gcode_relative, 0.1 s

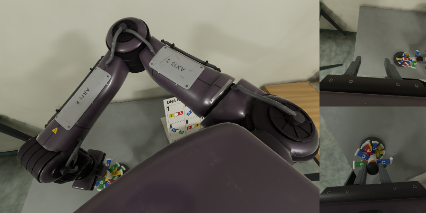R 297 94 237, 1 0 -100, 69 -72 1, 29. L 412 359 439, 40 -23 -89, -50 -87 0, 60. Base. Head -38 56. Camera 111 -40 787, 44 -35 -83, -62 -79 0

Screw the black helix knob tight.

T1 G91 G1 X0.5 Y0.5 Z0.0 A0.0 B0.0 C-0.7 S23.4
